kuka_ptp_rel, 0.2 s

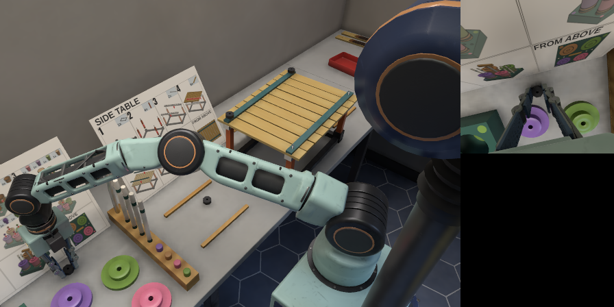R joints -20 74 43 47 -44 71 51, 583 395 27, 0 0 -100, 0 -100 0, 25. Torso joints 345. Base. Camera -75 485 880, 49 -55 -67, -75 -67 0

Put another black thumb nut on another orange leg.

PTP_REL {A1 1.11, A2 -2.68, A3 0.19, A4 3.19, A5 0.64, A6 0.05, A7 0.84}
GRIP(0.9)
